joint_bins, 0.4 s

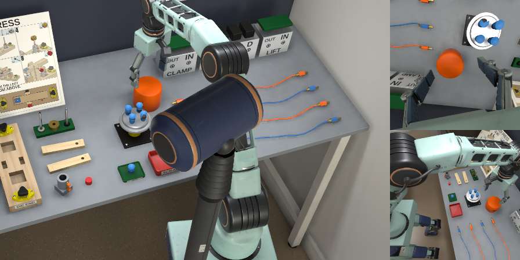R joints -7 38 14 72 -9 71 -15, 597 155 1008, 1 0 -100, -59 81 0, 105. Torso joints 329. Base. Camera -798 423 2427, 62 -20 -76, -17 -98 12

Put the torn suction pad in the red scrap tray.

131 90 143 192 129 104 97 152 128 128 128 128
